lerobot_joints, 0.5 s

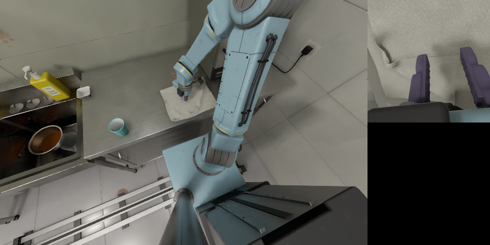R joints 33 22 39 137 -37 35 -92, 390 4 58, -2 0 -100, 92 38 -2, 34. Torso joints 491. Camera -2 163 607, 42 -16 -90, -36 -93 0
{"j1.pos": 32.6, "j2.pos": 22.0, "j3.pos": 39.5, "j4.pos": 136.9, "j5.pos": -36.7, "j6.pos": 34.6, "j7.pos": -91.7, "grip.pos": 47, "t1.pos": 490.7}

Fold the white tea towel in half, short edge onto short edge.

{"j1.pos": 38.7, "j2.pos": 26.7, "j3.pos": 42.4, "j4.pos": 133.2, "j5.pos": -42.8, "j6.pos": 35.0, "j7.pos": -110.6, "grip.pos": 47, "t1.pos": 490.7}
